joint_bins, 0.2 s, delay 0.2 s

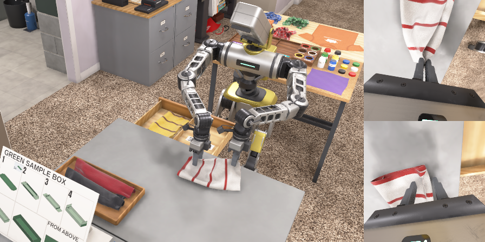R joints 82 3 -87 46 -100 83 -45, 586 -38 834, 8 0 -100, -100 4 -8, 41. L joints 87 16 -77 53 76 -91 -59, 612 134 919, 13 -1 -99, -99 7 -13, 7. Torso joints 347. Base. Camera 1743 387 1952, -74 -33 -59, -44 90 5

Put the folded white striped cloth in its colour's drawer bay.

128 128 128 128 128 128 128 65 128 128 128 128 128 128 128 10 128 128 128 128
